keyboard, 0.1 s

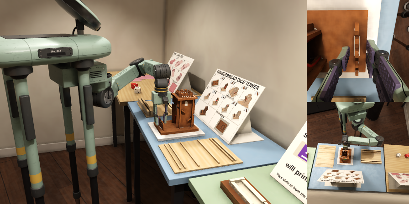R 40 493 1160, 0 100 -1, -97 0 -25, 30. Base. Camera 1418, 0 32 95, 100 -1 0

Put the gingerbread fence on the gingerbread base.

> a2 r16 s1 z19
